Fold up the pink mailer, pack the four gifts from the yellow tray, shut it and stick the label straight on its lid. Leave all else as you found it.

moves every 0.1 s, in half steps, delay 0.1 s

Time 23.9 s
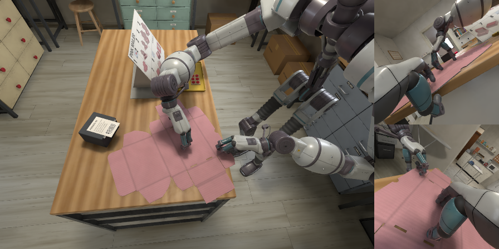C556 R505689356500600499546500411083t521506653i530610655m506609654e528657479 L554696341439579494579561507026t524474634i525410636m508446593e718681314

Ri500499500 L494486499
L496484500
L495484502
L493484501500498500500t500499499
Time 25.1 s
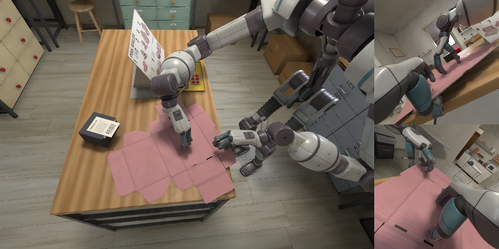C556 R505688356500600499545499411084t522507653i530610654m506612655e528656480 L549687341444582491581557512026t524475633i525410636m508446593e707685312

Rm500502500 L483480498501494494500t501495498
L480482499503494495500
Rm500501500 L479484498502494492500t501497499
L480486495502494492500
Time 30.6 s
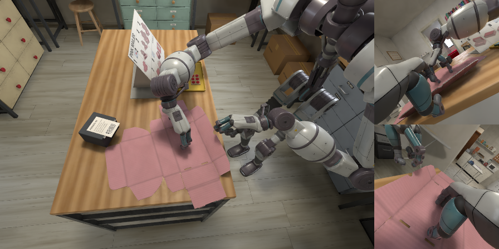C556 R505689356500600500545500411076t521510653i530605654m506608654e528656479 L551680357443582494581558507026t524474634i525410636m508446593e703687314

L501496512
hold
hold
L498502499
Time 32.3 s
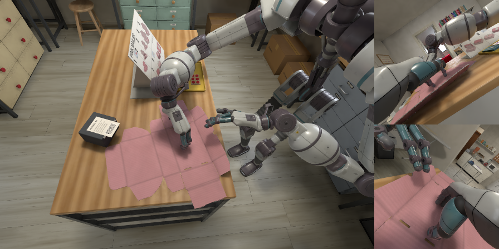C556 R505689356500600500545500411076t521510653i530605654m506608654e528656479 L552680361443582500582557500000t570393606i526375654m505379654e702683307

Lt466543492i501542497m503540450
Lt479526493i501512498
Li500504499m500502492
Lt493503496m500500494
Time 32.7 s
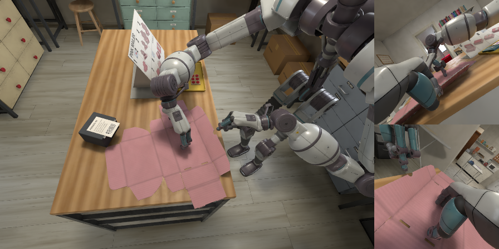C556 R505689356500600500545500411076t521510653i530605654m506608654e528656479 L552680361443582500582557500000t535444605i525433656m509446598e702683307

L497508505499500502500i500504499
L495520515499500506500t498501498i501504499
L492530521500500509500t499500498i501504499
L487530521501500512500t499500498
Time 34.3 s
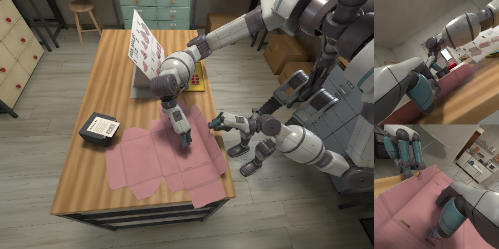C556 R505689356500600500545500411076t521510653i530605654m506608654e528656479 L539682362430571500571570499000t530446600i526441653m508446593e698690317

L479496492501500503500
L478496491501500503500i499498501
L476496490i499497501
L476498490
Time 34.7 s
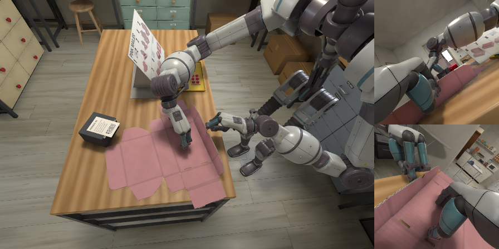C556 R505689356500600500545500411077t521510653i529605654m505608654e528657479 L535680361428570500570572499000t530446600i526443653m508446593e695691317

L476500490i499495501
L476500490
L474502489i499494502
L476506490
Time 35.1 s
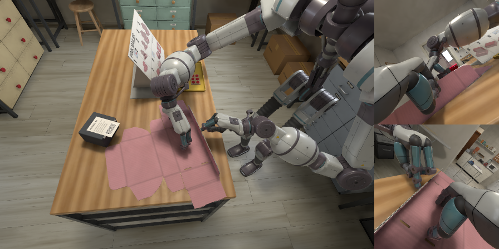C556 R505689356500600500545500411077t521510653i529605654m505608654e528657479 L531680359428570500570572499000t529447600i526443653m508446593e691691316

L475508492
L477510493i499494502
L477512493
L478516491
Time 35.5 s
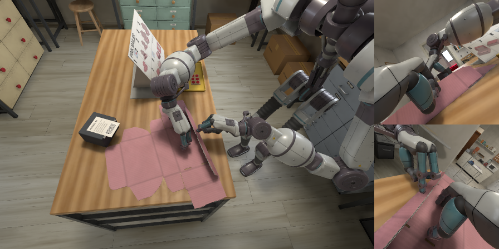C556 R505689356500600500545500411077t521510653i529605654m505608654e528657479 L527681358428570500570572499000t530446600i526441653m508446593e687691316

L481512493i499494502
hold
L495506497
hold
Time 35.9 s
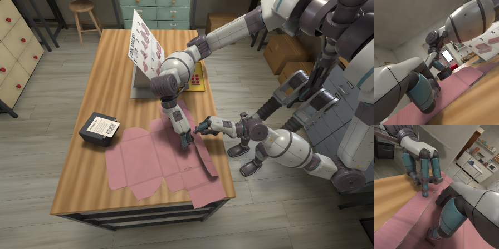C556 R505689356500600500545500411077t521510653i529605654m505608654e528657479 L524682357428569500569572499000t530446600i526439654m508446593e685692316

Li499496501
L496504498i499497501
L503498499501500498500
L512490499500500496500
L523482498499502493500
L530480497499502493500i499499500
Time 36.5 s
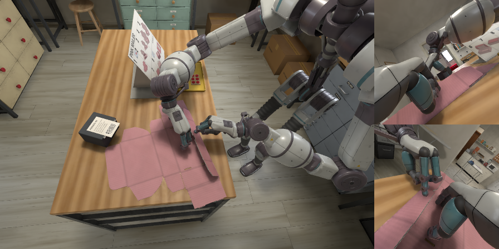C556 R505689356500600500545500411077t521510653i529606654m505608654e528657479 L526681357429570500570571500000t530446600i525438654m508446593e686691315

L538484496499504493500
L541490498500506491500e522468453
L543490495500508491500i500503499e524458438
L543490490500510491500e523452433
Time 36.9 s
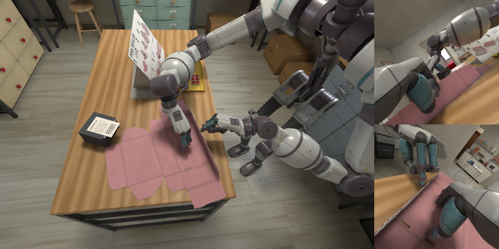C556 R505689356500600500545500411077t521510653i530606654m506608654e528657479 L533678357432574502574568497000t530446600i525438654m508446593e689687307

L544490488500512491500
L539492488500512491500i500499500
L532490489499512493500i500499500
L525494490501508494500i500501500
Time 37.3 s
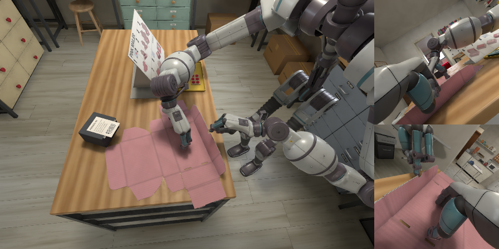C556 R505689356500600500545500411077t521510653i530606654m506608654e528657479 L542676356437577506577564492000t530446600i526441653m508446593e694677295

L514496494500506496500i500500501
Li500501500
hold
hold
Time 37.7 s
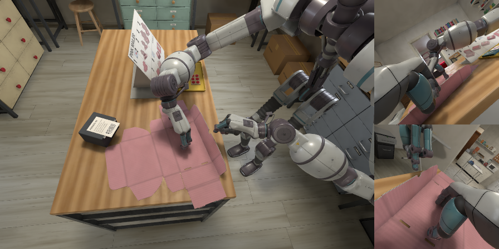C556 R505689356500600500545500411077t521509653i530606654m506608654e528657479 L546675355439579509578561488000t530446600i526440654m508446593e696671288

hold
L495510511501494503500
L491518522501488503500
L487522534500486504500
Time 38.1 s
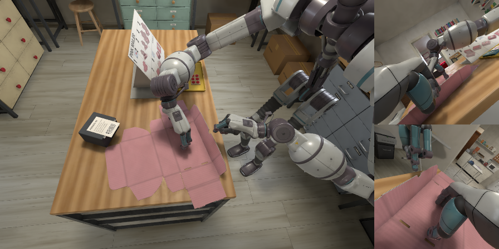C556 R505689356500600500545500411077t521509653i530605654m506608654e528656479 L545676356438578508578562490000t530446600i526440654m508446593e696673290

L486520533500486504500
L480520530500488504500
L476520526500490504500
L470516523499494506500
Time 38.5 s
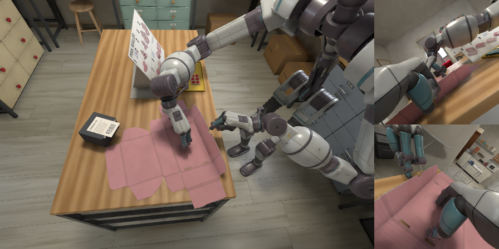C556 R505689356500600500545500411077t521509653i530606654m506608654e528657479 L542680362436577502576564497000t530446600i526440654m508446593e696685306

L470514521499494506500
L470504512500496504500
L470496505501498503500e472510511
L472492497501500503500
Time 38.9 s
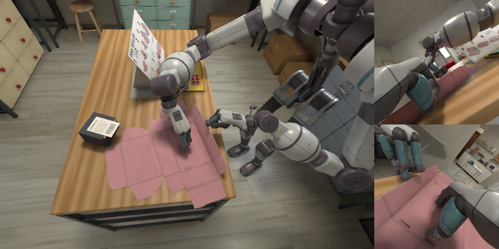C556 R505689356500600500545500411077t521510653i529606654m505608654e528657479 L536681365433574500574567499000t530446600i526441654m508446593e692691317

L474496494i500499500
L476498490499500502500
L474498489499500502500
L475500487501500503500
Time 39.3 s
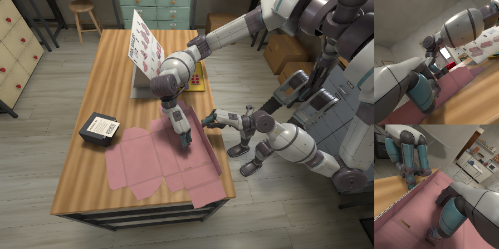C556 R505689356500600500545500411077t521509653i530606654m506608654e528656479 L531680364432573500573568499000t529447600i526442653m508446593e687692316

L475502487501500503500i499497501
L476504490
L475506492i499496501
L475508492500500496500
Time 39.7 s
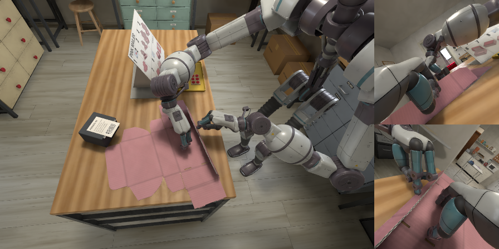C556 R505689356500600500545500411077t521509653i530606654m506608654e528656479 L527680362431572500572569499000t529446600i526442653m508446593e684692316

L475510492500500491500
L476512490499500488500i499496501
L477514493499500488500
L478516491499500488500i499495502
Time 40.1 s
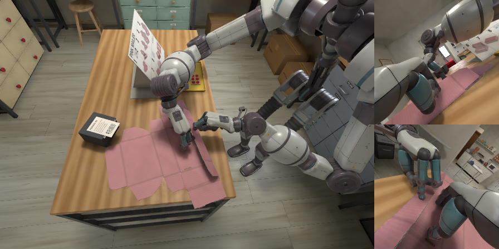C556 R505689356500600500545500411077t521509653i529606654m505608654e528656479 L522682361435576500576565499000t529447600i526442653m508446593e678691313

L479520492500500487500e467490477
L479528489500500487500e471490478
L477536488500500487500i499495502e472492484
L477544488501500485500i499495502e474496489
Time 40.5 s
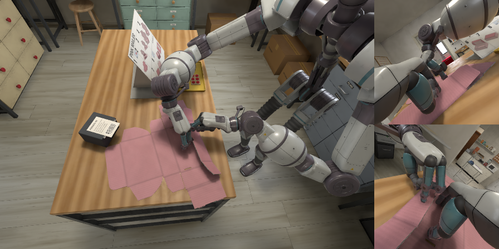C556 R506689356500600499545500411078t520509653i529607654m505608654e529657480 L520683360440580500580560499000t530446600i526444652m508446593e672689309

L476550490501498485500i499493502e475496492
L475558487499498484500i498490503e476498495
L473564487499498484500i498489504
L476568486i498488504
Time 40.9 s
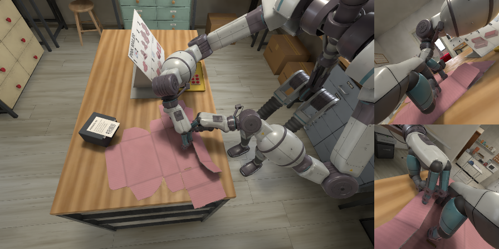C556 R506689356500600499545500411080t520508653i529608654m505608654e529657480 L519683360445584501584555499000t530446600i527445652m508446593e667688307

L478568487499500488500i498487504
Li498486504
Li498488504
Li498488503
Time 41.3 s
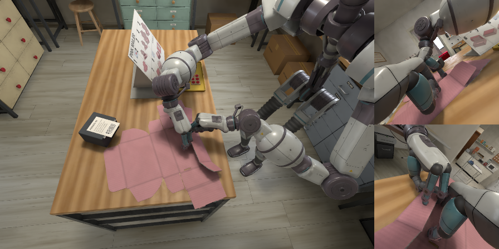C556 R506689356500600499545500411080t521508653i528608654m506609654e529657480 L519684360447585501585553498000t529447600i526442653m508446593e665687305

hold
L480558490499498493500i498491503
L484550492i498488504
L490536493500498496500i498490504
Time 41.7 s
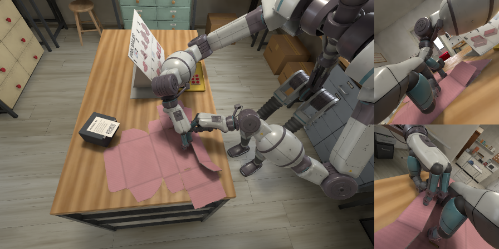C556 R506689356500600500545500411080t521508653i528608654m506609654e529657480 L519684360447585500585553499000t530446600i526442653m508446593e665687305

L496518496501498498500
L503500495501500503500
L512484495499502506500i498490502
L527474496500504509500i499492502
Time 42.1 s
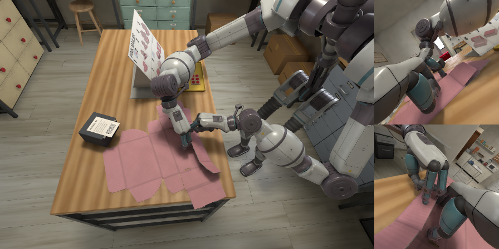C556 R505689356500600500545500411080t521507653i529608654m506609654e528657479 L520683360446584500584554499000t530446600i525437655m508446593e667688306

L540474496500506509500
L544478493501508507500i499496501
L542480492501512503500i499498501e541464454
L541482494500514500500e535456444
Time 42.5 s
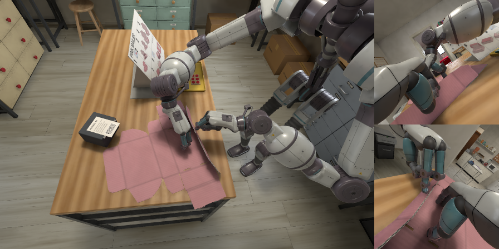C556 R505689356500600500545500411080t522507653i529608654m506609654e528657479 L528677359441581503581559495000t530446600i525434655m508446593e675686302

L544480493500514500500i499497501e534452441
L546484489501514498500i500499500e536448437
L544484480500514496500i501505499
L539488471501514494500i501507498
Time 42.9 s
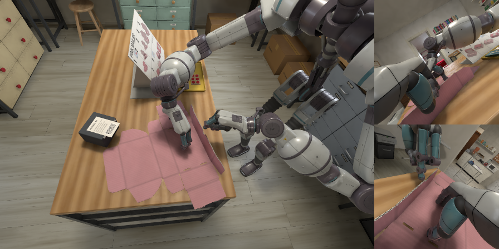C556 R505689356500600500545500411080t522507653i529608654m506609654e528657480 L537673357442581508580559487000t530446600i525435655m508446593e682677291

L538494470499514493500
L530496475499512493500i500502499
L520496483500510496500i500501500
L509500491
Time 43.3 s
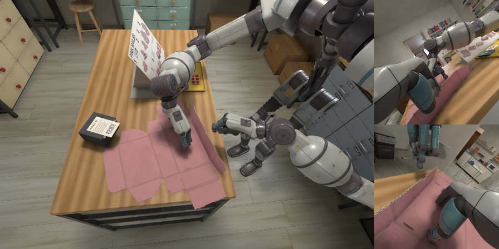C556 R505689356500600500545500411080t522507653i529608654m506608654e528657480 L544671352446583512581555480000t530446600i526440654m508446593e688663279

L504502497501502498500
L501502498
hold
hold
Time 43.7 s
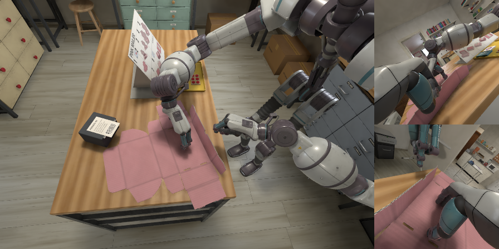C556 R505689356500600500545500411080t522507653i529608654m506609654e528657480 L545671352447584513581555479000t530446600i526440654m508446593e689660276

L500498491500502500500
L505492482500504500500
R501514498 L512480463502510501500
R503514495 L516472450501514503500
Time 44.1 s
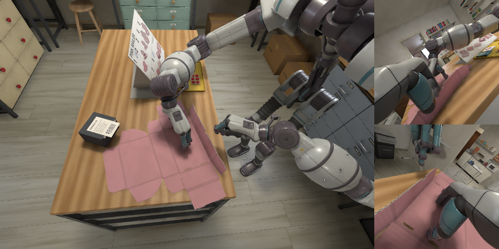C556 R505689356500600500545500411080t522507653i529608654m506609654e528657479 L546670350447584514581555477000t530446600i526440654m508446593e690657274

R508514488 L518468442501516503500
R512514481 L520472443503518504500
R514514476 L514476440503518504500
R514514476 L505482437503516504500
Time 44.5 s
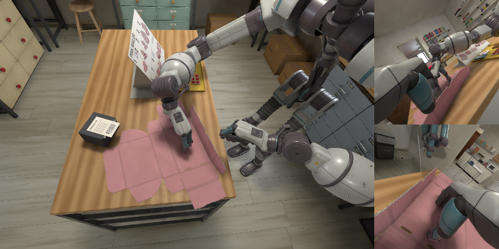C556 R507689353500600499545499411080t521506653i529605654m506607654e529657478 L550663339447582520576557469000t530446600i526440654m508446593e696637262

R512514481 L497490447504512502500e505414469
R510514485 L494494459504508502500e501440480
R508514488 L496498469504506502500e498454486
R508514488 L495498470502506501500e493448483
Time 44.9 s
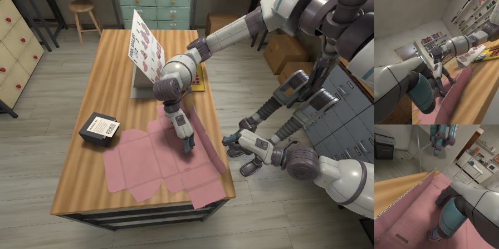C556 R509689350500600499545499411080t521505653i530604654m506608654e529657475 L550661330447581526573559464000t530446600i526440654m508446593e698619256

R507514490 L496498471502506501500e490448484
R507514490 L496498478502506501500e490458488
R506514492 L496502482502504501500e493470492
R505514494 L493500483e494482495
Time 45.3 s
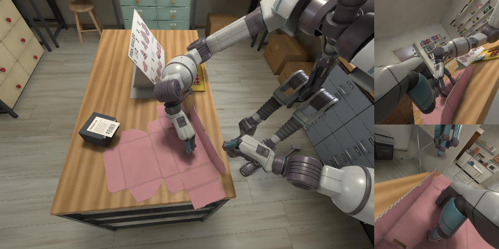C556 R510689348501600499545499411080t521505653i529604654m506607654e529658474 L549660325447580528571560462000t530446600i526440654m508446593e696609253

R505514494 L494502481
R504514493 L495502484502502501500e507516504
R504514491 L495500484501504503500
R504514493 L496500482
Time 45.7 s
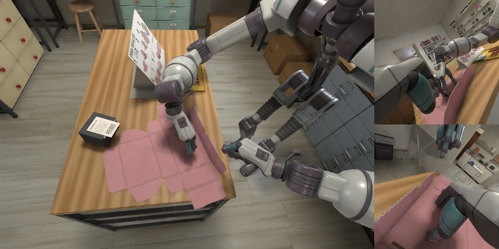C556 R510689348500600499545499411080t521505653i530604654m506607654e529658473 L548660322447580530570561462000t530446600i526440654m508446593e696608253

R504514493 L495500484
R505514494 L496500482502502501500
R508512488 L489500468502506501500
R512512481 L485500445503510504500
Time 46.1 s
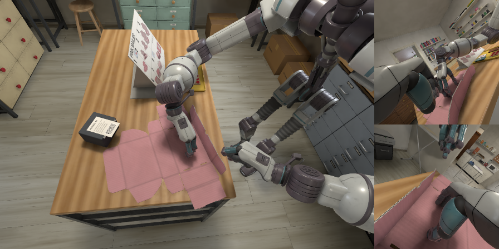C556 R511689347500600499545499411080t521505653i529605654m506608654e529658472 L547660319447579531568561460000t530446600i526440654m508446593e698612254

R515512474 L481496430504514506500
R516510472 L480496428504514506500
R518510473 L480496429504512504500
R516510477 L481498435504512504500
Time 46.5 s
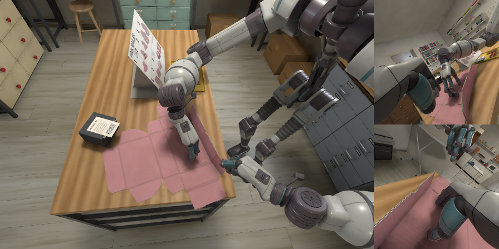C556 R514689342500600500545499411080t521506653i530605654m506607654e529659469 L544659306447576537562565456000t530446600i526440654m508446593e698622257

R513510482 L486500448503510504500
R508510488 L490500466501506503500
R505510494 L495500484
hold
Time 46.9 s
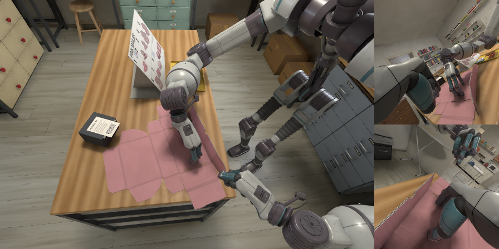C556 R516689339500600499545499411080t521506653i530605654m506608654e529659466 L542658297447574542558567453000t530446600i526440654m508446593e695628258

L499502497
hold
hold
R501506498502502501500t501513500i500494500m500495500
R501498498502506501500t501523499i500487499m500491500
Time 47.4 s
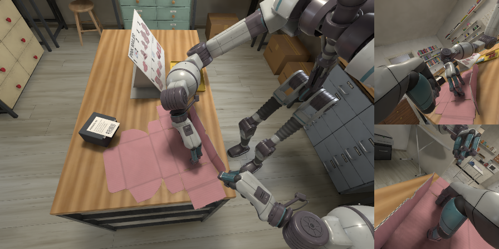C556 R516689339500600499545499411079t521506653i529605654m506607654e529660466 L542658297448574541558567453000t530446600i526440654m508446593e694628258

R502484501502512501500t502534496i500479498m500487499
R500468504500518500500t502531494i500481497m500489498 L500500500
R500450509500524500500t499486501i500510501m500503501
R500440509500528500500
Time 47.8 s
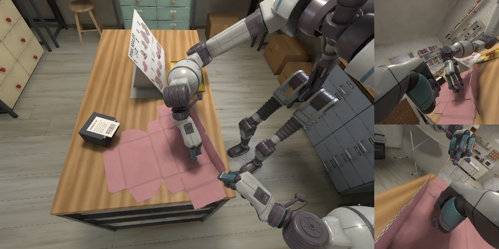C556 R516685339500600500537500407027t523542649i529584652m506594653e529659467 L542658296448574542558567453000t530446600i526440654m508446593e694628258

R500440509499532502500
R501448512497534501500
R503464517497536501500
R506476523496536500500e507502535
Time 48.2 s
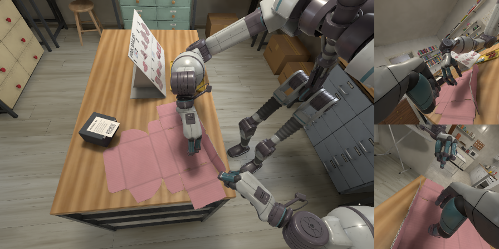C556 R516674342500600499515499401065t521515653i529601654m506601655e528658471 L542658296448574542558567453000t530446600i526440654m508446593e694628258

R511484523496536500500
R511484523496536500500
R513486522497534501500
R512486520497534501500
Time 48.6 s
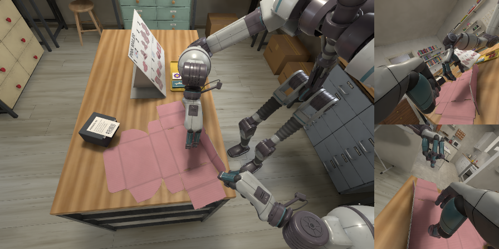C556 R518670346499600496489496401066t521515653i529601654m506601655e530659477 L542658297448574542558567453000t530446600i526440654m508446593e694628258

R512488520497534501500
R512488521497536501500
R512486521496536503500
R511486519496534503500
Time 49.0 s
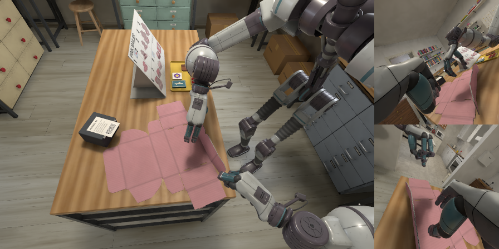C556 R520667350498600495465494406066t521515653i529601654m506601655e533662481 L542658296448574542558567453000t530446600i526440654m508446593e694628258

R511486519496534503500
R513490522497536501500
R516496522496536503500
R520504519498534504500
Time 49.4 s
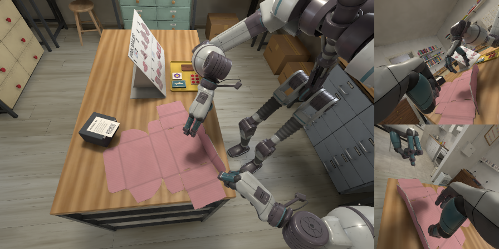C556 R522664354495600492444491418066t521515653i529601654m506601655e537666482 L542658296448574542558567453000t530446600i526440654m508446593e694628258

R522508518497534505500
R520510519497534505500
R519510521497534505500
R519510521499534506500
